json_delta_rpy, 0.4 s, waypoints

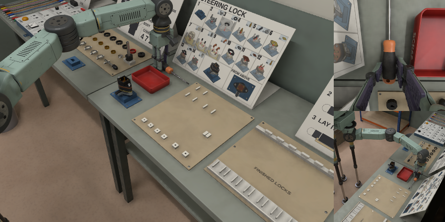R 899 11 23, 0 0 -100, -99 11 0, 33. Base. Camera 154 -678 682, 55 49 -68, 66 -75 0

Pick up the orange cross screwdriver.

{"arm": {"position": {"x": 0.0, "y": 0.2, "z": 31.3}, "rotation": {"roll": -0.1, "pitch": 0.0, "yaw": 0.0}, "grip": 0.17}, "base": {"forward": -0.1, "left": 0.0, "turn_left": 0.0}}
